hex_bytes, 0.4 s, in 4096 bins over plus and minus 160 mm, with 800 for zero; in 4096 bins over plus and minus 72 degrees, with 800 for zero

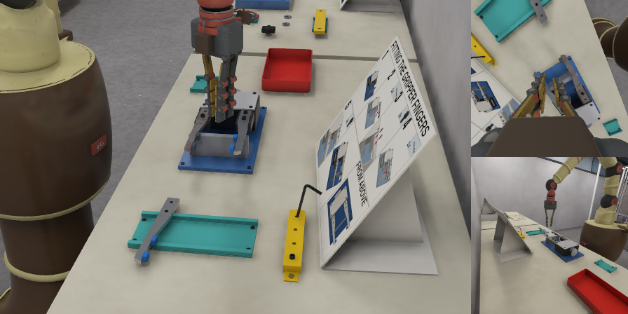R -39 543 1128, 0 100 -1, -79 0 62, 16. Base. Camera 691, -1 50 86, 100 1 0

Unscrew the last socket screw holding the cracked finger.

639A6B85C8018009EEE0D800800800
